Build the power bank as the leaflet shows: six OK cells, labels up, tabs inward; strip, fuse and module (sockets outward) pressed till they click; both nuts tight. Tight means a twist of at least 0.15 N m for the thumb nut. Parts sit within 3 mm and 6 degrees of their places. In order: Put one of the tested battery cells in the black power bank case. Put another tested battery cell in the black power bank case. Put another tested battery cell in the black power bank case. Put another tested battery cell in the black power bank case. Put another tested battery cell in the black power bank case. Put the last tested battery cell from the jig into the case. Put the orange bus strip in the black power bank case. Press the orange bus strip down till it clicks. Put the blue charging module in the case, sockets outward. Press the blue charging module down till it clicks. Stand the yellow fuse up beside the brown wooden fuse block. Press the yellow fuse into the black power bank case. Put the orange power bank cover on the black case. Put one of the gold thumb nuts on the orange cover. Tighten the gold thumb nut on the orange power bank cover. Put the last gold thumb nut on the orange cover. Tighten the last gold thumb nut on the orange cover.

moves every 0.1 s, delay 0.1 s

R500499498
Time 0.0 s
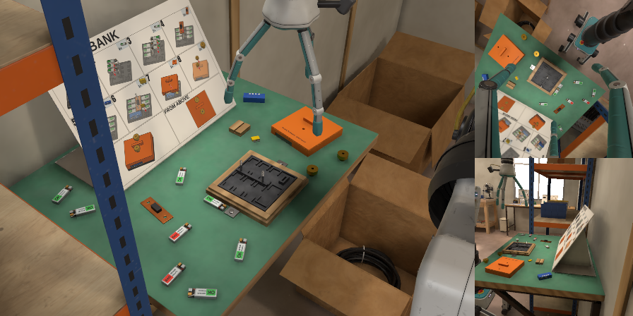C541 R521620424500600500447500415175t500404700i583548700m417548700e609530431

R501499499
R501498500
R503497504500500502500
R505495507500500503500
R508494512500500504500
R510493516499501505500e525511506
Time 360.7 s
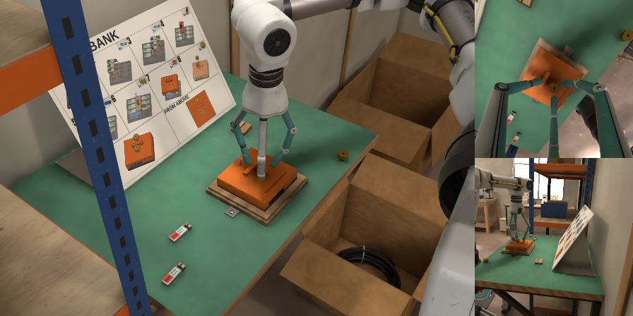C541 R513666432500600499581500441042t500466701i521512699m479512699e592589473

hold
hold
Rt500501500
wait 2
R502498499501498500500
R503497500501495500500
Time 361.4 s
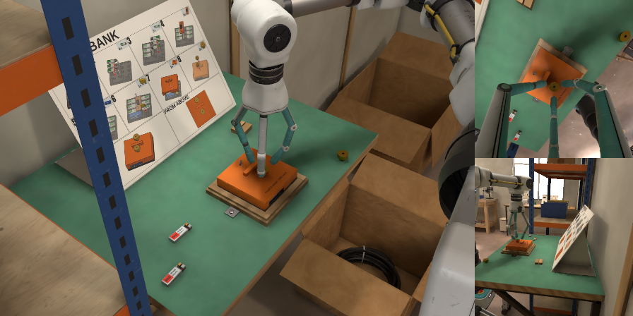C541 R513664432500600499581500441036t500475699i521512699m479512699e592589473

R507496502500491500500
R511495504500486500500
R517496507500482500500
R522497509500478500500
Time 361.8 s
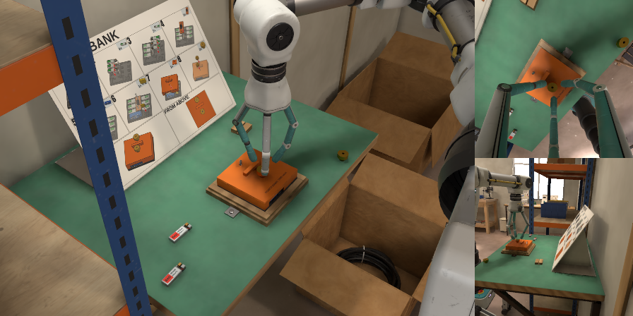C541 R515663433500600500585500448036t500475699i521512699m479512699e594589473

R525499511500476500500
R526500513500475500500
R526500514500475500500
R527500513501475500500
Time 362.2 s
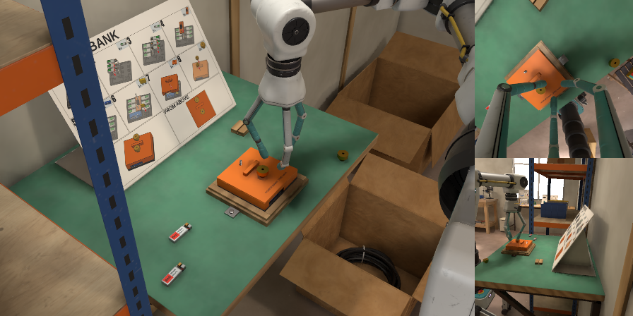C541 R522663436500600500596500471036t500475699i521512699m479512699e603591473

R527501513501475500500
R527501513501475500500
R528501512500475499500
R528501512500475499500
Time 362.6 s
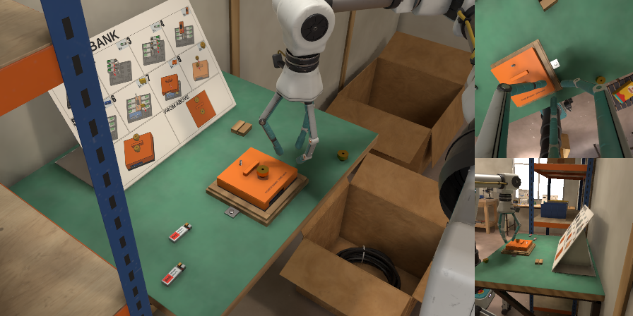C541 R529663440499600500600501494036t500475699i521512699m479512699e613595472

R528501512500475499500
R528501512500474500500
R528501512500474500500
R527501512500475500500
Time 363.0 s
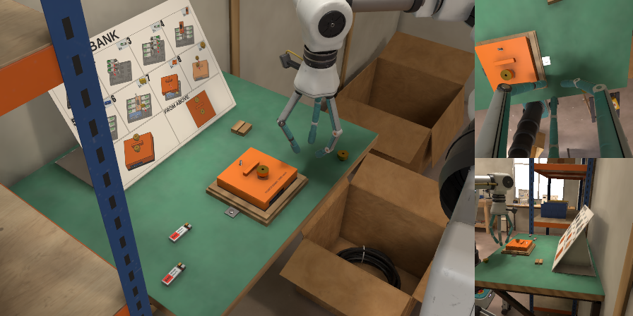C541 R539664445500600500597500525036t500475699i521512699m479512699e624598470

R527501512500475500500
R526501512500475500500
R527501512501475500500
R527501512501475500500
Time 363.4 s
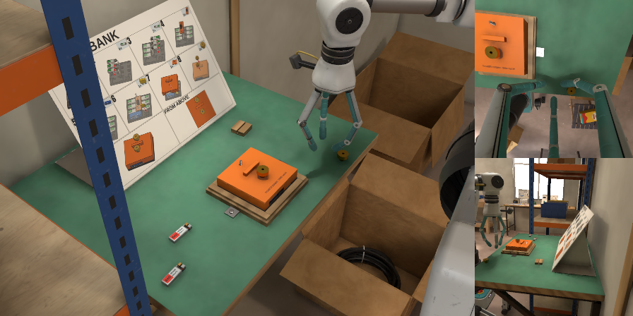C541 R547665449500600499586500551036t500475699i521512699m479512699e634601466

R526502512501475500500
R524503512500476499500
R520506510500481499500e522511486
R515509506500487499500e517510488
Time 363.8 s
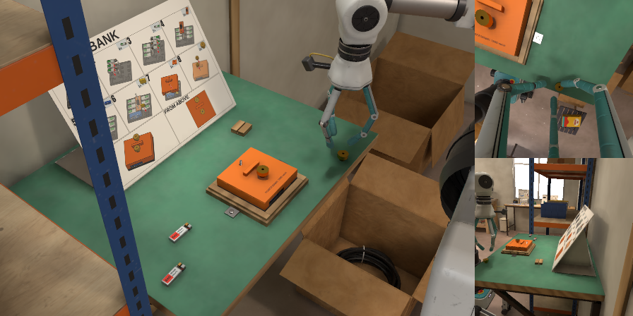C541 R556666454500600500569500572036t500475699i521512699m479512699e643604461

R509512503500493500500e512508491
R505514501e509505494
R502514500e506504495
R501514499
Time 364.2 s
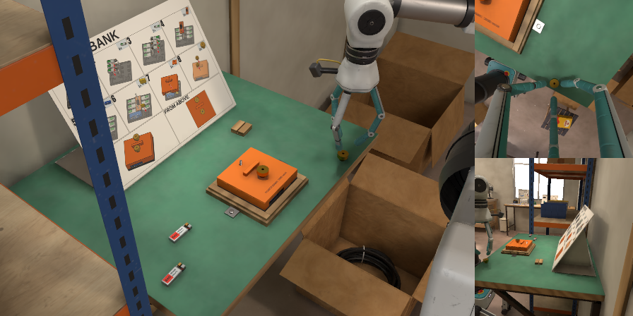C541 R559669456500600500561500579036t500475699i521512699m479512699e647607459

R500510499
R500507499
hold
hold
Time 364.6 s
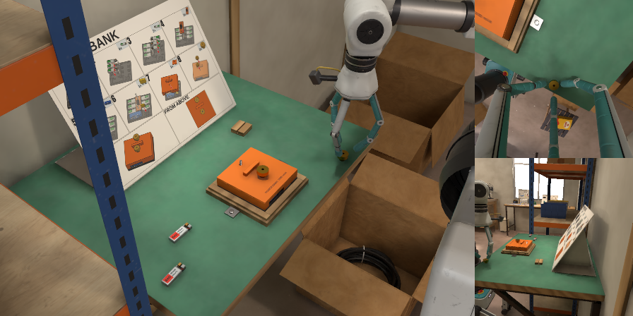C541 R560674456500600500561500580036t500475699i521512699m479512699e648607458

hold
hold
R500500498
R500501498
R499502498
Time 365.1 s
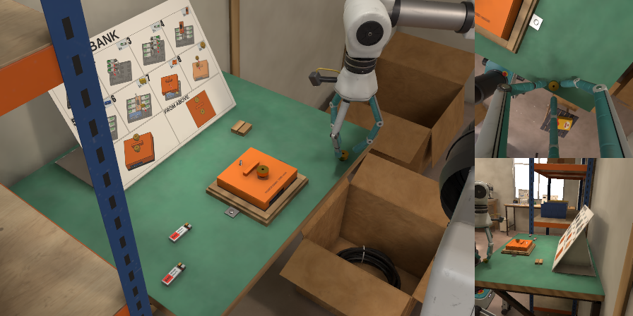C541 R560674456500600500561500579036t500475699i521512699m479512699e648607458

R499504499
R499506499
R500508499
R500508498
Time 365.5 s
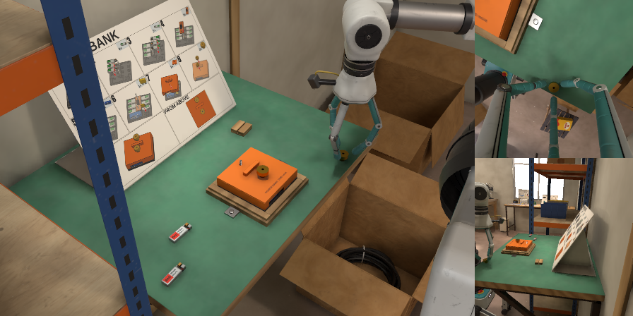C541 R559676456500600500561500579036t500475699i521512699m479512699e648607458

R500507498
R500505498
hold
R501501499
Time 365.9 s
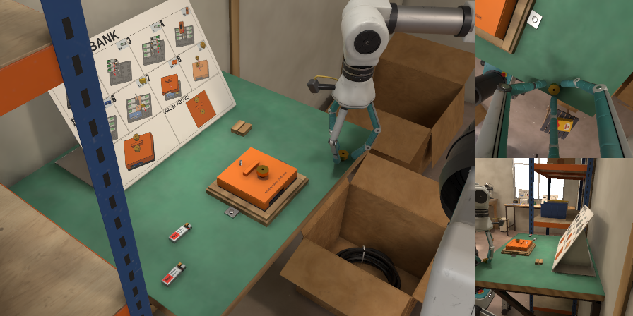C541 R559679456500600500561500580036t500475699i521512699m479512699e648607458

hold
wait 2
Rt500502500i499499500m502499500
Rt500508500i494497500m507496500
Rt500512500i491495500m510494500
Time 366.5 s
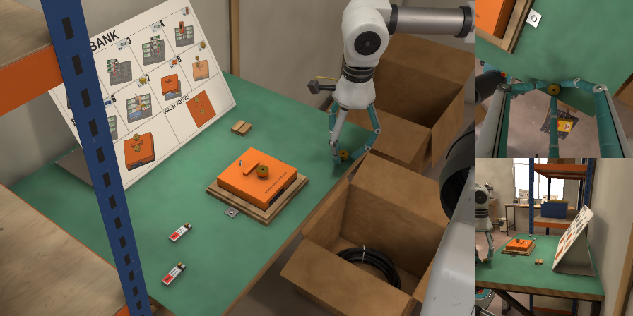C541 R559679456500600500561500580036t500475699i520512699m479512699e648607458

Rt500506500i495497500m505497500
Rt500503499i496498499m504498499
Rt500506497i491495496m509495496
Rt500508496i489494495m511494495
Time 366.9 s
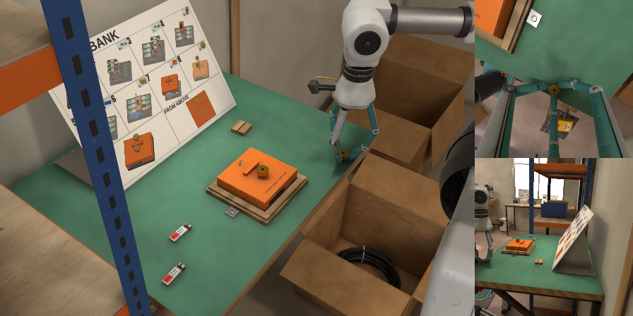C541 R559679456500600500561500579021t500484700i515509699m485508700e648607458

Rt500507497i490494496
hold
hold
R500498498
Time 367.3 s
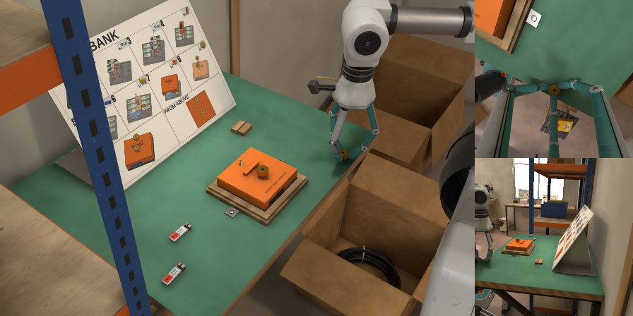C541 R559679456500600500561500579019t500485698i514508699m486508698e648607458

R500496498
R500493498
R499490498500499500500
R497486498500498500500
R492482498500495500500
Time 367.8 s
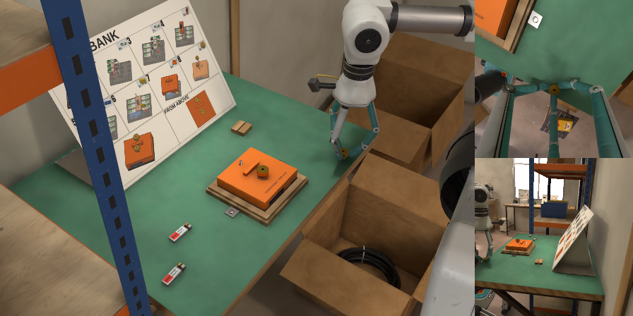C541 R559677456500600500560500580019t500485698i514508699m486508698e648607458

R486478496501490500500
R480475494500485500500
R476473492500481500500
R473474491500479500500
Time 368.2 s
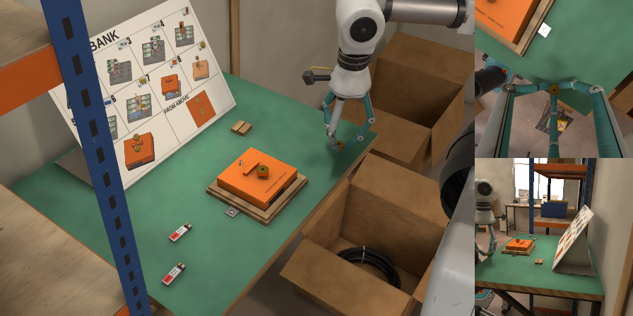C541 R555671455500600500551500586019t500485698i514508699m486508698e644605461

R474479491500477500500
R475485492500476500500
R476491492500475500500
R477494493500475500500
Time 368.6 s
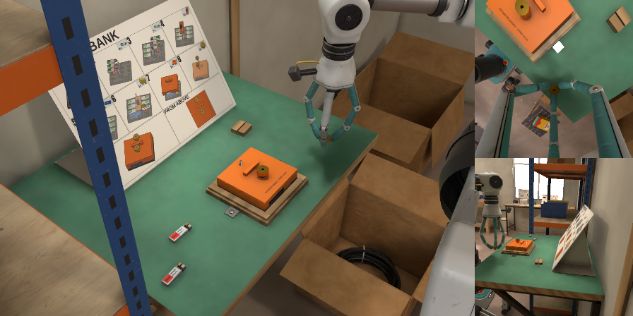C541 R547665453500600500528500596019t500485698i514508699m486508698e635602466

R478497492500475500500
R479498493500475501500e480492507
R480498493500475501500e482492507
R480497493500475501500e482491505
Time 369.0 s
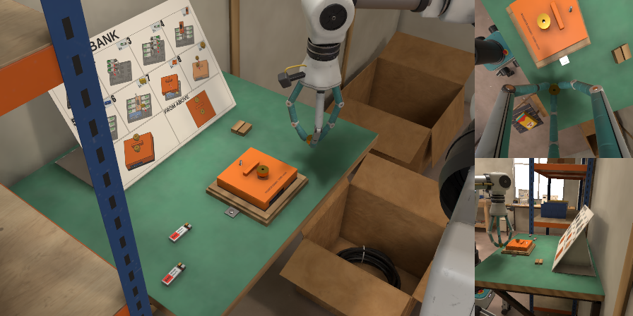C541 R541664451500600500505500600019t500485698i514508699m486508698e627599469

R480497492500475500500
R479498492501475500500
R480498492501475500500
R479497492500475501500t500506499i489494496m510496497
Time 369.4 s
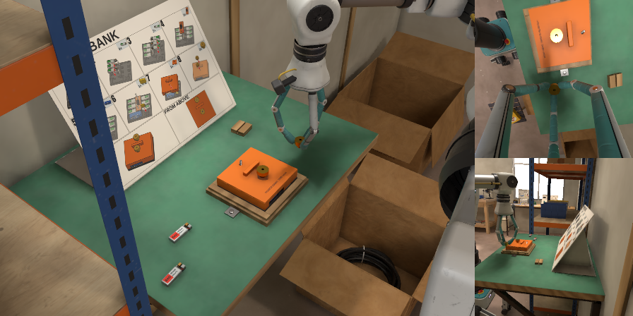C541 R533664449500600500474500597019t500485698i514508699m486508698e620596471

R479497492500476501500
R479498493500476501500
R479498492500475500500
R479497492500475500500
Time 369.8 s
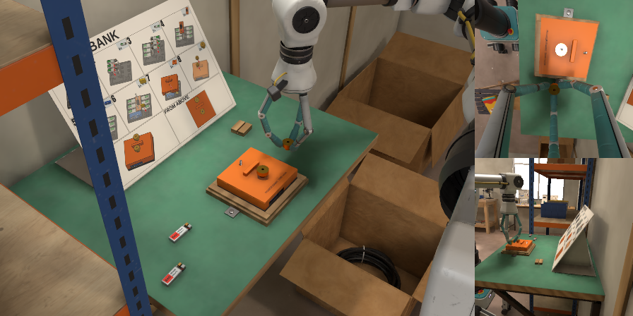C541 R527664447500600500449500586019t500484699i514508699m486508699e612594472

R479496492500475500500
R479496492500475500500e479494502
R479497492500475500500e478493501
R479497493500475500500
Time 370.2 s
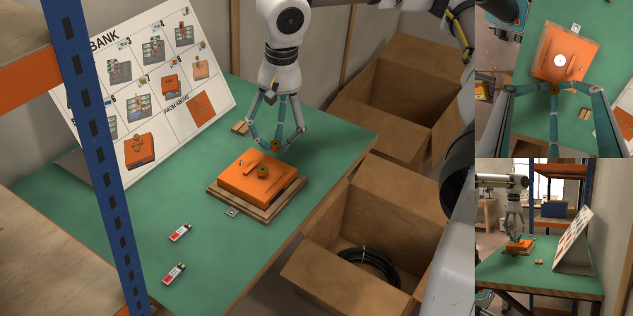C541 R520663445500600500428500569019t500484699i514508699m486508699e605593473

R479497493500475501500
R479498493500475501500
R480498493501475501500
R480497493501475500500
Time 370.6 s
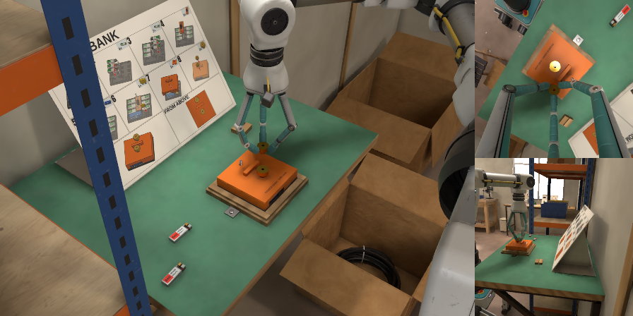C541 R513663443500600499412500547019t500484699i514508699m486508699e597591473

R480497493501475500500
R480498492500475500500
R481499492500476500500
R483499493500477500500
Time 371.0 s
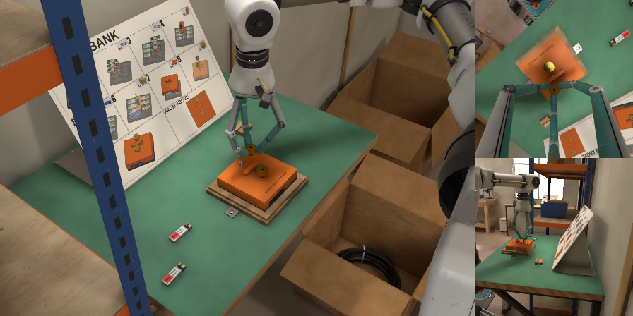C541 R508662442500600500403500525019t500484699i514508699m486508699e590590473

R487501494500484501500
R491503496e493499499
R496504497500496501500
R498504498m509495497
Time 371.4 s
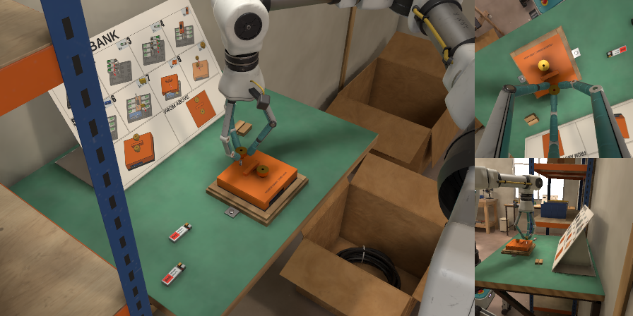C541 R503663440500600500400500504019t500484699i514508699m486508699e585591473

hold
R500501499
R500500499
hold
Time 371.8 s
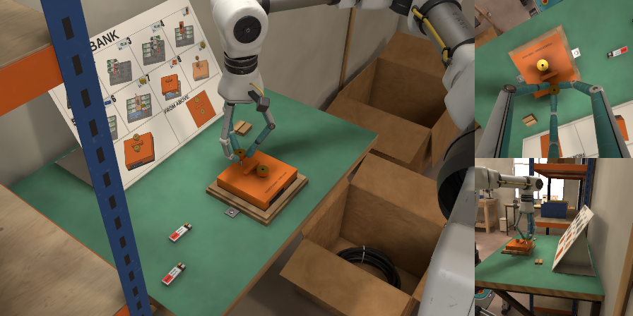C541 R502664440499600500400499503019t500484699i514508698m486508699e585590473

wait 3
R501500499
hold
R501501499500500499500
hold
R500501499
